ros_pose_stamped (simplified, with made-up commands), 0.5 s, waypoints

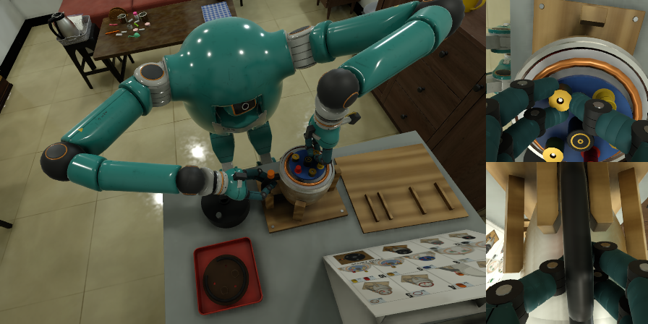R 430 37 133, 1 84 -54, -100 1 0, 0, tips 0 3 144, 12 11 147, -12 5 145. L 407 167 216, -7 -1 -100, 100 7 -7, 2, tips 0 9 143, 12 -14 146, -12 -6 145. Base. Camera 745 -34 784, -54 1 -84, 19 97 -11
right_pose: {position: {x: 0.4299, y: 0.0367, z: 0.1325}, orientation: {x: -0.617, y: 0.624, z: 0.335, w: 0.343}}
right_gripper: {position: 0.0000}
right_thumb: {thumb_x: 0.0000, thumb_y: 0.0030, thumb_z: 0.1436}
right_index: {index_x: 0.0115, index_y: 0.0111, index_z: 0.1475}
right_middle: {middle_x: -0.0115, middle_y: 0.0045, middle_z: 0.1450}
left_pose: {position: {x: 0.4074, y: 0.1673, z: 0.2163}, orientation: {x: -0.681, y: -0.731, z: 0.025, w: 0.022}}
left_gripper: {position: 0.0020}
left_thumb: {thumb_x: 0.0000, thumb_y: 0.0090, thumb_z: 0.1427}
left_index: {index_x: 0.0115, index_y: -0.0145, index_z: 0.1464}
left_middle: {middle_x: -0.0115, middle_y: -0.0057, middle_z: 0.1448}
base: {forward: 0.0000, left: 0.0000, turn_left: 0.000}

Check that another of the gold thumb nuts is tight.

right_pose: {position: {x: 0.4311, y: 0.0331, z: 0.1322}, orientation: {x: -0.617, y: 0.625, z: 0.333, w: 0.342}}
right_thumb: {thumb_x: 0.0000, thumb_y: 0.0076, thumb_z: 0.1417}
right_index: {index_x: 0.0115, index_y: 0.0050, index_z: 0.1452}
right_middle: {middle_x: -0.0115, middle_y: -0.0039, middle_z: 0.1412}
left_pose: {position: {x: 0.4077, y: 0.1660, z: 0.2173}, orientation: {x: -0.683, y: -0.730, z: 0.021, w: 0.024}}
left_gripper: {position: 0.0069}
left_thumb: {thumb_x: 0.0000, thumb_y: 0.0115, thumb_z: 0.1429}
left_index: {index_x: 0.0115, index_y: -0.0169, index_z: 0.1466}
left_middle: {middle_x: -0.0115, middle_y: -0.0084, middle_z: 0.1447}
